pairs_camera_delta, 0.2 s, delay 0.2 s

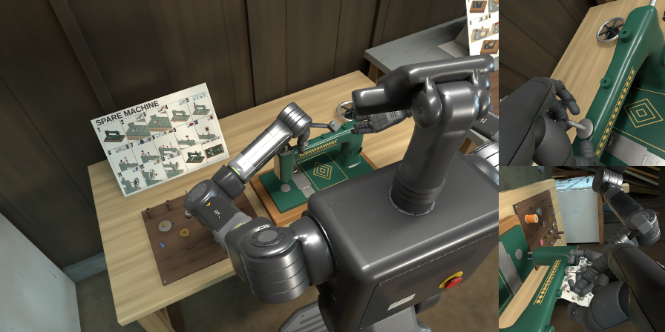R 321 -110 1073, -48 11 87, -79 37 -48, 10, tips 15 29 124, 15 64 125, 6 43 75, -10 40 66, -22 39 59. L 169 -70 1142, 9 64 76, -23 76 -61, 22, tips 17 -21 106, 17 -73 108, 6 -44 74, -10 -40 66, -22 -40 58. Base. Camera 1036, -8 -66 -75

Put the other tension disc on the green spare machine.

R: position x=+0 y=+0 z=+0 rotation rx=+0.1 ry=+0.0 rz=+0.0 grip=+1 thumb thumb_x=+0 thumb_y=+0 thumb_z=+0 index index_x=-1 index_y=+1 index_z=+1 middle middle_x=+0 middle_y=+0 middle_z=+0 ring ring_x=+0 ring_y=+0 ring_z=-1 little little_x=+0 little_y=+0 little_z=+0 | L: position x=-4 y=-30 z=-33 rotation rx=+0.1 ry=+0.0 rz=+0.0 grip=+1 thumb thumb_x=+0 thumb_y=+0 thumb_z=+0 index index_x=+0 index_y=+0 index_z=+0 middle middle_x=+0 middle_y=+0 middle_z=+0 ring ring_x=+0 ring_y=+0 ring_z=+0 little little_x=+1 little_y=+1 little_z=+1 | base forward=+0 left=+0 turn_left=+0.0
